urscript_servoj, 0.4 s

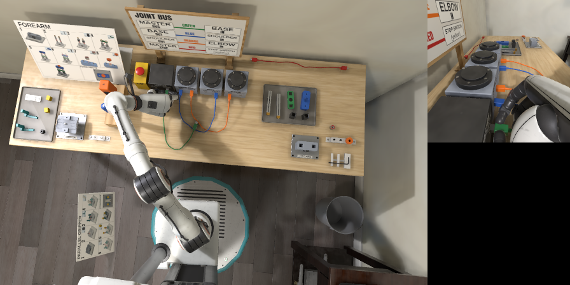R joints -33 35 85 -77 93 139, 695 166 837, 54 -14 -83, -24 -97 0, 1, tips 20 50 153, 27 81 157, 9 64 89, -14 61 79, -31 59 72. Torso joints 357. Base. Camera 273 -74 2205, 14 1 -99, 5 -100 0
servoj([-0.5783, 0.6127, 1.4796, -1.3352, 1.6273, 2.4328])
rq_move(254)
set_thumb([0.020, 0.050, 0.153])
set_index([0.027, 0.081, 0.157])
set_middle([0.009, 0.064, 0.089])
set_ring([-0.014, 0.061, 0.079])
set_little([-0.031, 0.059, 0.072])
set_torso([0.357])
set_base([0.000, 0.000, 0.0000])

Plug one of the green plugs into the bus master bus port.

servoj([-0.5717, 0.6411, 1.4336, -1.3393, 1.6532, 2.4141])
rq_move(255)
set_thumb([0.026, 0.071, 0.143])
set_index([0.030, 0.058, 0.143])
set_little([-0.030, 0.058, 0.073])
set_base([0.000, 0.000, 0.0001])
